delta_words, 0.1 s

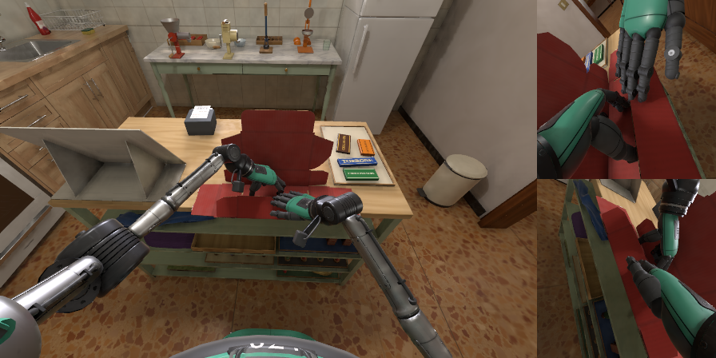R 82 545 317, 7 100 3, -65 2 76, 30, tips 55 104 74, 23 144 97, 4 154 102, -17 145 98, -41 124 84. L -8 558 437, 1 100 1, -98 1 -20, 79, tips 16 2 125, 24 -93 126, 7 -91 125, -10 -41 65, -21 -39 58. Base. Head 2 45. Camera 1394, 0 73 68, 100 0 0

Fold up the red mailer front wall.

R right 2 down 4 near 17 tipnear 2 ccw 1 close 16t500500500i500498502m504488512r506489511l500499500 L left 3 down 16 near 2 tipaway 0 close 1t499498500i500499500m499498501r500500500l500500500 B500500500 E499500
